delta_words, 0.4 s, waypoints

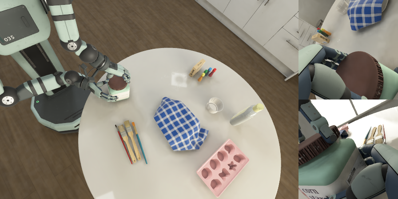R -86 774 420, 92 20 33, 33 0 -94, 81, tips 13 -4 104, 18 94 100, 4 93 102, -10 94 100. L -60 702 421, 3 100 -1, -100 3 -8, 81, tips 13 12 103, 18 -90 104, 3 -87 105, -11 -84 103. Camera 833, 11 90 43, 99 -12 0

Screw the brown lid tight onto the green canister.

R right 1 down 1 near 1 tipaway 0 close 10t501526501i499488504m500491501r500497501 L left 3 down 4 cw 37 tipleft 1 close 8t499469504i498515503m501508500r501505501
